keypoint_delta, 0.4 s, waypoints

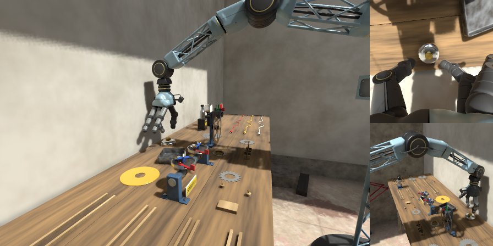R -96 207 887, 1 100 -1, -54 0 -84, 61, tips 0 -51 176, 30 124 157, 0 33 178, -30 121 160. Camera 303, -1 21 98, 100 3 0

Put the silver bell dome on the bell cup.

R500519501488499483510500518t500518500i500499500m500496500r500504497
